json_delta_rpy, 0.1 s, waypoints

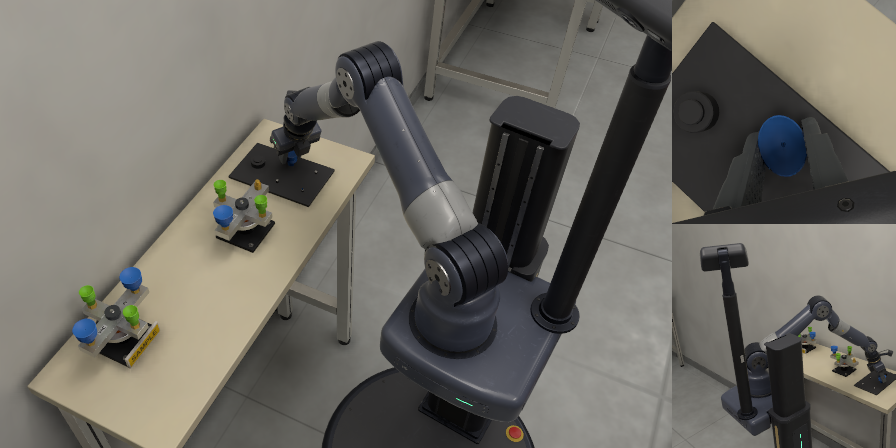R -213 -574 889, -16 -32 -93, -89 45 0, 31. Base. Camera 801 222 2062, -56 -37 -74, -55 84 0

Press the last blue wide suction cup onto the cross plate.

{"arm": {"position": {"x": 14.2, "y": 2.0, "z": 40.5}, "rotation": {"roll": -0.1, "pitch": 0.1, "yaw": 0.0}, "grip": 0.25}, "base": {"forward": 0.4, "left": 0.1, "turn_left": 0.0}}
